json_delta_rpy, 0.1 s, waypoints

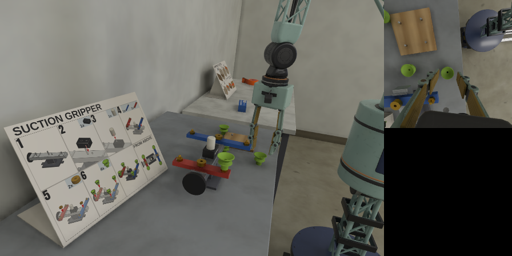R 251 -492 84, 0 0 -100, 26 96 0, 62. Base. Camera 1179 -485 500, -88 -28 -38, -33 94 6

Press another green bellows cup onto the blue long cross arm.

{"arm": {"position": {"x": 0.0, "y": -0.5, "z": -3.9}, "rotation": {"roll": 0.0, "pitch": -0.2, "yaw": 0.1}}, "base": {"forward": 0.0, "left": -0.3, "turn_left": 0.0}}
